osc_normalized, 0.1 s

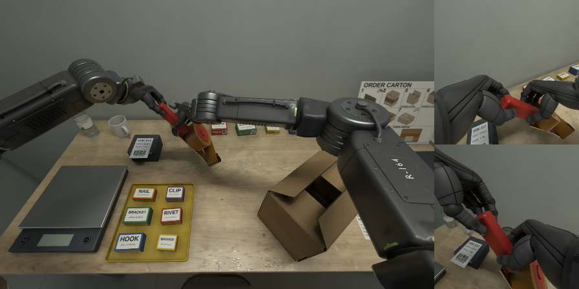R 573 139 1150, 1 61 -79, 100 2 2, 16, tips 12 23 105, 16 52 105, 4 52 104, -11 52 102, -23 52 92. L 572 173 1203, 2 -47 -88, -100 -4 0, 16, tips 14 -26 104, 18 -55 105, 4 -55 105, -11 -49 102, -23 -74 92. Base. Head 0 49. Camera 134 2 1538, 66 0 -75, 0 -100 0

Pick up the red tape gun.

[-0.027, 0.081, 0.033, 0.038, -0.001, 0.011, 0.97, 0.000, 0.000, 0.000, 0.000, 0.000, 0.000, 0.000, 0.000, 0.000, 0.000, 0.000, 0.000, 0.000, 0.000, 0.000, -0.027, 0.070, 0.036, 0.043, 0.002, 0.012, 0.97, 0.000, 0.000, 0.000, 0.000, 0.000, 0.000, 0.000, 0.000, 0.000, 0.000, 0.000, 0.000, 0.000, 0.000, 0.000, 0.000, 0.000, 0.000, 0.000, 0.000]
